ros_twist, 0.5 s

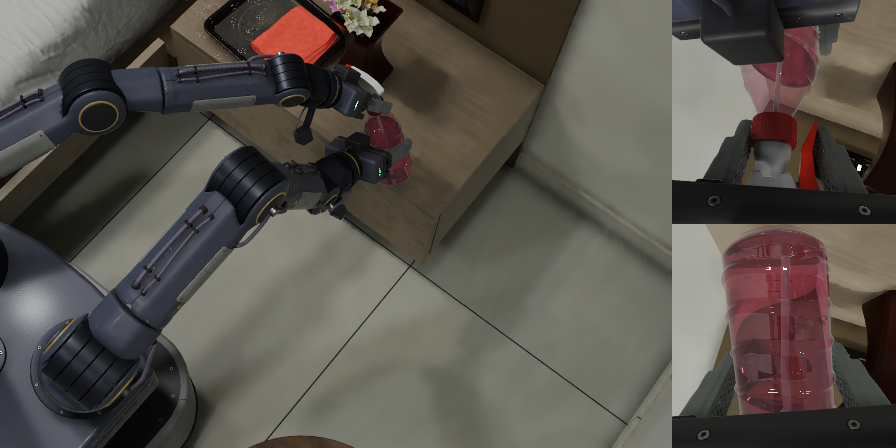R 733 -249 504, 90 -6 -43, -10 93 -36, 70. L 737 -206 594, 62 -37 -69, 14 92 -37, 49. Camera -88 -715 2217, 34 23 -91, 62 -78 3

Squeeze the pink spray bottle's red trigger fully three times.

right_twist: {linear: {x: -0.001, y: 0.000, z: 0.001}, angular: {x: 0.01, y: 0.00, z: 0.01}}
right_gripper: {position: 0.055}
left_twist: {linear: {x: 0.000, y: 0.001, z: -0.001}, angular: {x: 0.00, y: -0.01, z: -0.01}}
left_gripper: {position: 0.100}
